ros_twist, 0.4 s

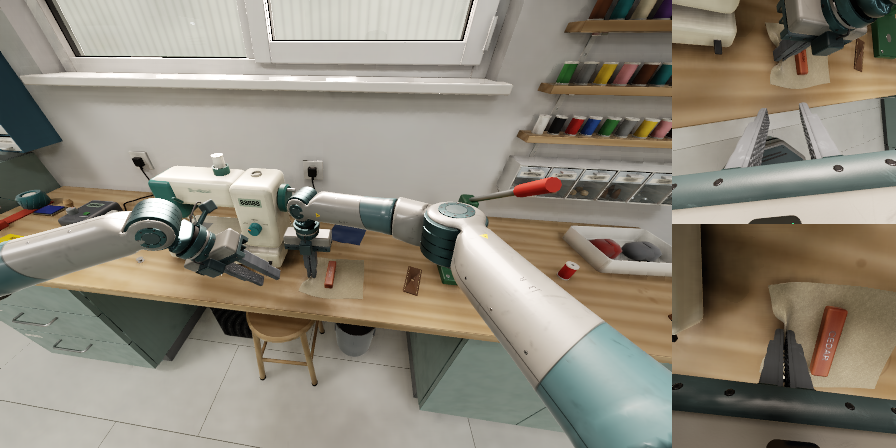R 627 145 13, 0 -1 -100, 0 -100 1, 3. L 497 224 136, 30 -50 -81, 1 -85 53, 44. Base. Camera 140 13 588, 79 9 -61, 11 -99 0

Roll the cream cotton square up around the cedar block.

right_twist: {linear: {x: 0.000, y: -0.006, z: 0.000}, angular: {x: 0.00, y: 0.00, z: 0.00}}
right_gripper: {position: 0.005}
left_twist: {linear: {x: 0.000, y: 0.000, z: 0.000}, angular: {x: 0.00, y: 0.00, z: 0.00}}
left_gripper: {position: 0.044}
cmd_vel: {linear: {x: 0.000, y: 0.000}, angular: {z: 0.000}}
